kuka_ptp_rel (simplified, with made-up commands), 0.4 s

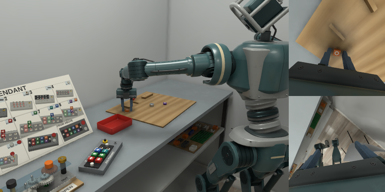R joints 74 52 -55 125 95 -114 71, 358 -212 205, 0 0 -100, 0 -100 0, 110. L joints 48 86 -63 86 -92 74 -13, 375 557 23, 0 0 -100, -21 -98 0, 35. Torso joints 380. Base. Camera -919 695 549, 93 -17 -33, -18 -98 0

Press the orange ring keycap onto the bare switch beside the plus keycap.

L: GRIP(0.4)
